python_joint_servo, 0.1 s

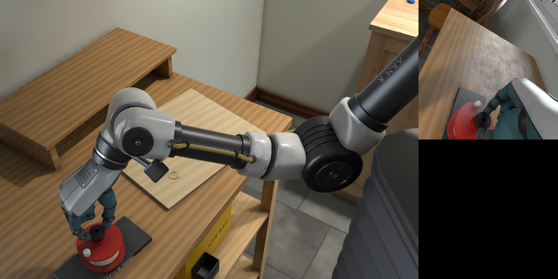R joints 26 0 85 17 -78 -27, 566 -179 909, 0 0 -100, 88 48 0, 11, tips 13 29 125, 16 65 126, 7 45 69, -9 41 62, -21 39 57. Torso joints 435. Camera 433 301 1548, -9 -73 -68, -99 12 1
arm.servo_j([0.448, -0.002, 1.489, 0.296, -1.359, -0.475])
arm.gripper.move(0.011)
arm.move_thumb(0.013, 0.029, 0.125)
arm.move_index(0.016, 0.065, 0.126)
arm.move_middle(0.007, 0.045, 0.069)
arm.move_ring(-0.009, 0.041, 0.062)
arm.move_little(-0.021, 0.039, 0.057)
torso.move(0.435)

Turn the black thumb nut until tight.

arm.servo_j([0.448, -0.003, 1.490, 0.295, -1.360, -0.473])
arm.gripper.move(0.017)
arm.move_thumb(0.014, 0.024, 0.125)
arm.move_index(0.015, 0.070, 0.126)
arm.move_middle(0.007, 0.045, 0.068)
